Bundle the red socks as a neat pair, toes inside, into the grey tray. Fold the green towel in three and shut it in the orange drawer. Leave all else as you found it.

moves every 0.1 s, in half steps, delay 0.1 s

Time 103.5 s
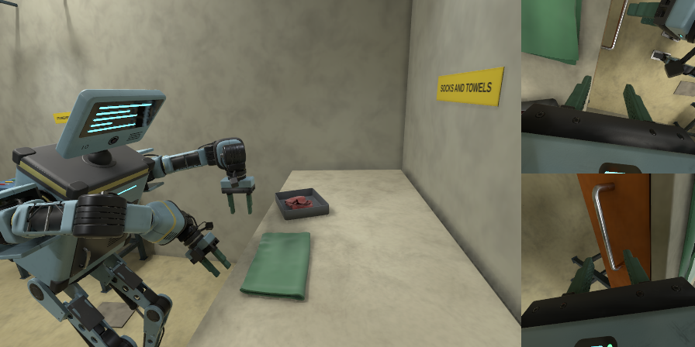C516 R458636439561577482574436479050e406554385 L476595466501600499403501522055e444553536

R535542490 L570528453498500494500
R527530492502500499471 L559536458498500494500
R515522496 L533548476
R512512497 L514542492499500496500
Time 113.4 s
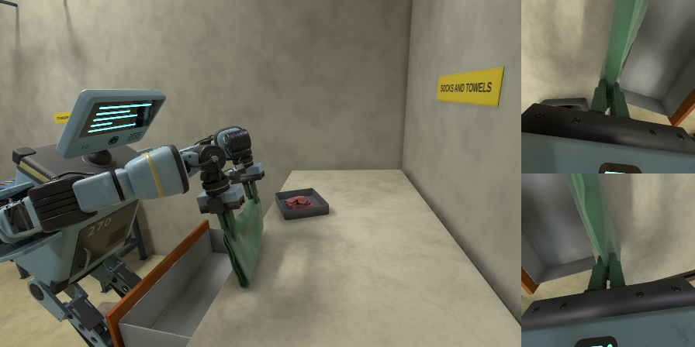C516 R471583408515599496595484475007e396538372 L485582461515599495405516525008e443544531

R448468528499502498500 L451468526
R460474522 L460474522
R478486510 L478486510
R493496504
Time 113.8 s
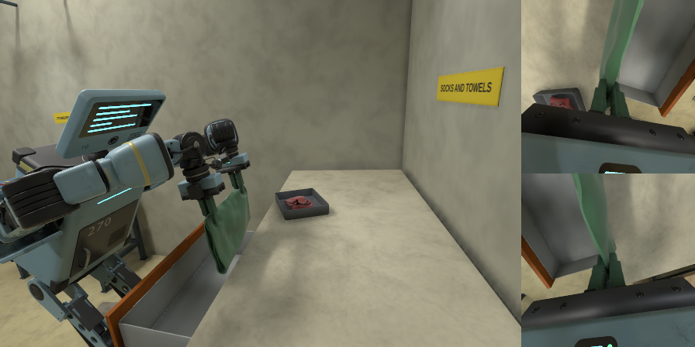C516 R460575414517598495595482474007e392533368 L474574467517598495405518526008e442541540

hold
L500502500502502499500
hold
hold
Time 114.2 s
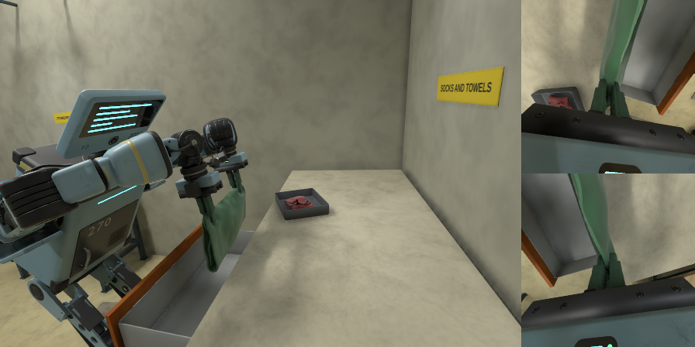C516 R459575414516599495595483474007e392533368 L473574467516599495405517526008e442541540

hold
hold
hold
R500500500499500498500
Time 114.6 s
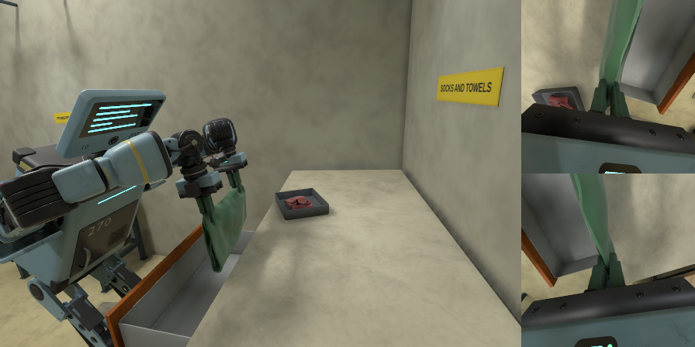C516 R459575414516599495595483474007e392533368 L473574467516599495405517527008e442541540

hold
R498502501 L500502500
R492518500499500498500 L494518500499500496500
R484540502498500494500e490512478 L486538502498500494500
